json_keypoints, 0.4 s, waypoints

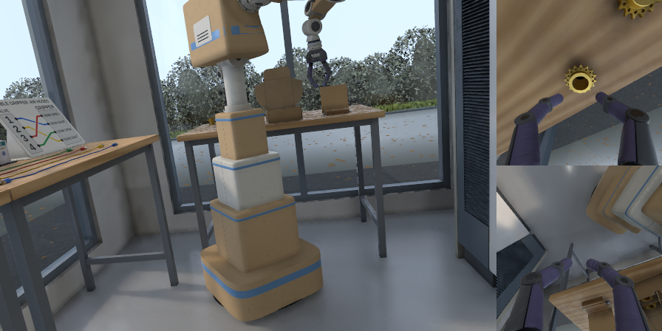R 269 -289 995, 13 6 -99, -43 90 0, 21, tips 0 -19 146, 0 19 147. L 308 663 914, 19 5 -98, -31 95 -1, 50, tips 0 34 146, 0 -33 147. Base. Camera -781 -1536 1004, 45 87 -20, 87 -48 -13
{"right": {"points": [253.5, -296.5, 1114.1, 277.6, -307.5, 995.3, 259.9, -270.2, 995.4], "thumb": [0.0, -19.1, 146.0], "index": [0.0, 18.7, 146.7]}, "left": {"points": [285.2, 657.4, 1031.4, 297.5, 696.7, 913.3, 319.4, 629.8, 914.3], "thumb": [0.0, 34.0, 145.9], "index": [0.0, -33.0, 146.6]}, "base": [0.0, 0.0, 0.000]}

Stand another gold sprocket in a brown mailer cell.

{"right": {"points": [253.1, -296.8, 1114.1, 277.4, -308.1, 995.2, 259.3, -270.2, 995.4], "index": [0.0, 19.0, 146.8]}, "left": {"points": [281.1, 657.2, 988.4, 294.0, 697.9, 870.8, 316.1, 630.8, 871.2], "thumb": [0.0, 34.1, 145.9], "index": [0.0, -33.3, 146.7]}}
